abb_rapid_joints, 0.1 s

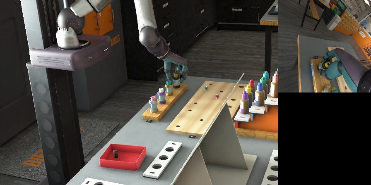R joints -42 58 -57 114 -75 -70 51, 491 81 50, 0 0 -100, 57 82 0, 23, tips 15 27 124, 25 64 125, 6 66 125, -10 42 56, -22 41 51. Torso joints 680. Base. Camera 1266 -1505 733, -48 79 -38, 87 49 -8
MoveAbsJ [-42.0,58.2,-57.3,114.3,-75.0,-69.6,50.6], vmax, fine, tool0;
g_MoveTo 22.8;
Set_thumb [15.4,27.2,124.3];
Set_index [24.6,64.4,125.2];
Set_middle [6.1,65.6,124.9];
Set_ring [-10.1,42.4,55.9];
Set_little [-21.9,41.5,51.1];
Set_torso [680.5];
Set_base [0.0,0.0,0.0];

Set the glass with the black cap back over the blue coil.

MoveAbsJ [-39.0,59.4,-57.0,109.5,-82.0,-75.8,44.3], vmax, fine, tool0;
g_MoveTo 34.4;
Set_thumb [15.4,20.2,124.3];
Set_index [24.1,72.5,125.2];
Set_middle [6.2,73.6,124.8];
Set_ring [-10.6,42.0,56.4];
Set_little [-21.4,41.0,51.5];
Set_base [0.1,0.1,0.0];
